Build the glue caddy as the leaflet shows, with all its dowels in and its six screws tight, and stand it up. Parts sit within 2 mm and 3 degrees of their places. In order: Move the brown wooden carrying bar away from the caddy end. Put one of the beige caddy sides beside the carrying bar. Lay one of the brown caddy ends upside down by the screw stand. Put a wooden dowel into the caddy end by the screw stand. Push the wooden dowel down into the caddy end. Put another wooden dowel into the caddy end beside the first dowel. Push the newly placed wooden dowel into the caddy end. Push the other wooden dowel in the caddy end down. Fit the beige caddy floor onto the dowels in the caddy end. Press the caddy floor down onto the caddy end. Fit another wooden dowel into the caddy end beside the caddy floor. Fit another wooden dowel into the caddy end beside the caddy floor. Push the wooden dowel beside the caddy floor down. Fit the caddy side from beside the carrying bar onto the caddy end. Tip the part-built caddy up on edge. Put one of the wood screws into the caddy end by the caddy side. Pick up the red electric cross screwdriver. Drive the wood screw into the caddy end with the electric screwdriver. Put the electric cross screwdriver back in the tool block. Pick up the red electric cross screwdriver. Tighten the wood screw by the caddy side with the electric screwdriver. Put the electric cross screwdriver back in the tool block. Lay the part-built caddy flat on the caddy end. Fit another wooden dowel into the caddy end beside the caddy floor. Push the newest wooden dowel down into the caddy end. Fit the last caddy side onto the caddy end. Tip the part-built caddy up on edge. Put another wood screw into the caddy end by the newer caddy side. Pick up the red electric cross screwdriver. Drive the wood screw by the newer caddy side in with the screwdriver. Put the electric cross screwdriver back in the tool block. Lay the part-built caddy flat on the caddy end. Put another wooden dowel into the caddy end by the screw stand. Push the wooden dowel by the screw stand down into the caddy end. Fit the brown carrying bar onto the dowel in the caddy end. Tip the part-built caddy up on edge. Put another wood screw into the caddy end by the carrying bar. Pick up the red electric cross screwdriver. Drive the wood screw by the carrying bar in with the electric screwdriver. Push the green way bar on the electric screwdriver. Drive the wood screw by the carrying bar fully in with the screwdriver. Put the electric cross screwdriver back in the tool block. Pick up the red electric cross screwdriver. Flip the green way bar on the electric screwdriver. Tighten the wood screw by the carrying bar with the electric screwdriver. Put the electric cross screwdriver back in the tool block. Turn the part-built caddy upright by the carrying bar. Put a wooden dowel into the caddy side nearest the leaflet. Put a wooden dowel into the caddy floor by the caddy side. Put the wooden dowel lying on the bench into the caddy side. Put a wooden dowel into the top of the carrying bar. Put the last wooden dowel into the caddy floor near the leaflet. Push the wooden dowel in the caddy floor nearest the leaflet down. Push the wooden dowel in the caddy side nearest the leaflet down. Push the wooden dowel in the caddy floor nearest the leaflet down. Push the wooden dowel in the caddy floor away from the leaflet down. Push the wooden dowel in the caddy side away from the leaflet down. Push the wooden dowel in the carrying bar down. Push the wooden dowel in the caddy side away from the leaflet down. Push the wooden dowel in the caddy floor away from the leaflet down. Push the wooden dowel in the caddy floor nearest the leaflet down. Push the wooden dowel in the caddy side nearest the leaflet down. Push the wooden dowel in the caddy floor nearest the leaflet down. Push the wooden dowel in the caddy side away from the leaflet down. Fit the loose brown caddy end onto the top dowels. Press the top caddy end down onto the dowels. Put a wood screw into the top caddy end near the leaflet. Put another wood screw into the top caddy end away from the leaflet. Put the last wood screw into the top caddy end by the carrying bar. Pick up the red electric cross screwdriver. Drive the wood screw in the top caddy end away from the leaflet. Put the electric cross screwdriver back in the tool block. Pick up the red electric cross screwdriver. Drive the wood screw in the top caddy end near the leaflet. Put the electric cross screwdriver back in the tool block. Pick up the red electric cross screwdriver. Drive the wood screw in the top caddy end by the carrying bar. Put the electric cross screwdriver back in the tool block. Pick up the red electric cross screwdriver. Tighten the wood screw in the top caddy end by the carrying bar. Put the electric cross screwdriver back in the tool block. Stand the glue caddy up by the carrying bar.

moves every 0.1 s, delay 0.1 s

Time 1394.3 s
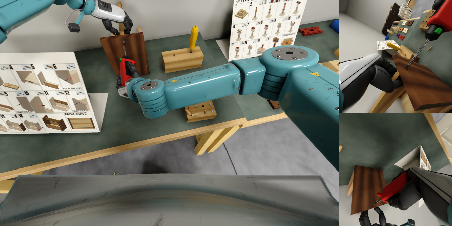C562 R466594338477504597432572482034t507523623i527569625m506576626e560560304 L455592385501595532403508479011t514466623i520440624m504439624e407542301 E500562

hold
hold
hold
hold
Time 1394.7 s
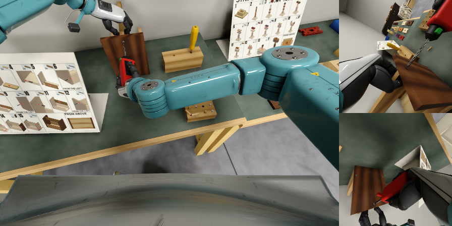C562 R466593338477504597432571482034t507523623i527569625m506576626e560560304 L455592385501595532403508479011t514466623i520440624m504439624e407542301 E500562

hold
hold
hold
hold
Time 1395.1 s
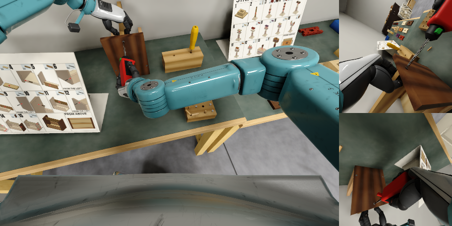C562 R466593338477504597432571482034t507523623i527569625m506576626e560560304 L455592385501595532403508479011t514466623i520440624m504439624e407542301 E500562

hold
hold
hold
hold
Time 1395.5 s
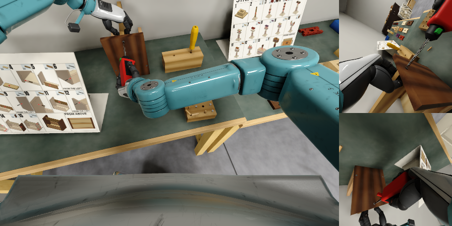C562 R466594338477504597432571482034t507523623i527569625m506576626e560560304 L455592385501595532403508479011t514466623i520440624m504439624e407542301 E500562

hold
hold
hold
hold
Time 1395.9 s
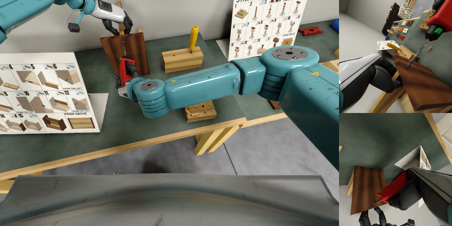C562 R466594338477504597433572482034t507523623i527569625m506576626e560560304 L455592385501595532403508479011t514466623i520440624m504439624e407542301 E500562

hold
R499497512
R499497513 L496503501500500499500
R498497514
